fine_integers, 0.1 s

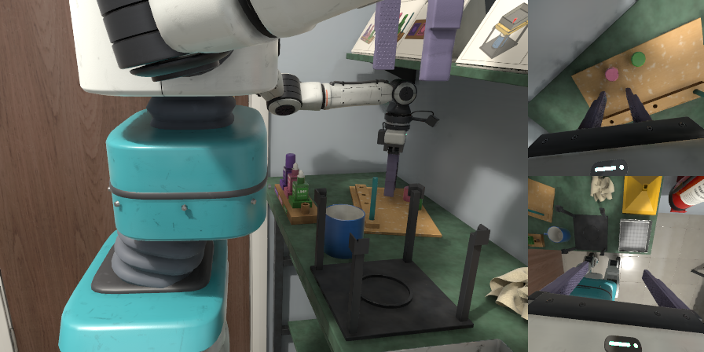R 277 -126 400, 0 0 -100, 0 -100 0, 128. L 508 476 35, -1 0 -100, -41 -91 1, 46. Base. Camera 101 -575 427, 6 95 -32, 100 -6 1
27739,-12617,40042,31407,4,18,12800,50768,47559,3491,30674,-6615,-151,4630,0,0,0

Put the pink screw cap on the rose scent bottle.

27741,-12620,40037,31414,3,1,12800,53378,46513,3191,30727,-6619,-68,4630,-4,-1,0
